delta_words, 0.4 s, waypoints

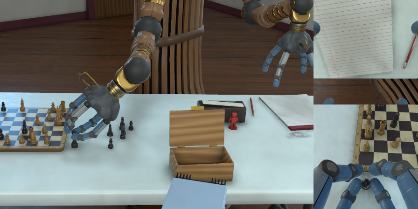R -236 748 1483, -70 71 -9, 41 50 76, 22, tips 0 -20 178, 21 0 179, 1 22 179, -22 -1 179. L 542 683 1882, 0 100 0, -65 0 -76, 195, tips 0 110 179, 110 0 179, 0 -110 179, -110 0 179. Camera 811, 2 40 92, 100 -4 0

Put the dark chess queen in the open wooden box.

R up 3 close 22t500505497i490500494m499490494r510501494 L right 0 tipaway 0
